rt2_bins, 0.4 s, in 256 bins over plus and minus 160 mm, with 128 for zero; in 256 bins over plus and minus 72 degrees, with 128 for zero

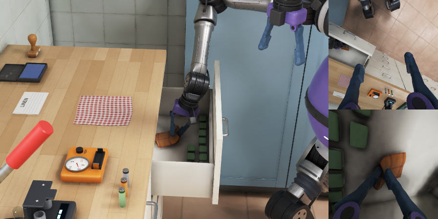R 395 -488 30, 22 -22 -95, 67 -68 31, 4. L 441 -59 512, 0 0 -100, 0 100 0, 100. Camera 1480 675 1103, -56 -64 -52, -75 66 1

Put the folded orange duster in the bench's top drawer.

0 127 130 124 129 130 128 255 128 128 128 128 128 128 0
